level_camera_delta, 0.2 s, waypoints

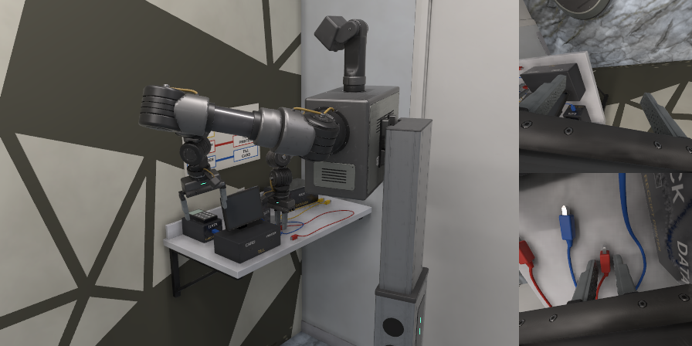R 70 765 1922, -1 100 0, -73 0 69, 24. L -178 518 1445, 7 97 23, -91 15 -39, 110. Base. Camera 784, -1 27 96, 100 3 0

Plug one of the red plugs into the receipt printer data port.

R500496500501500501500 L500500500 B500500500
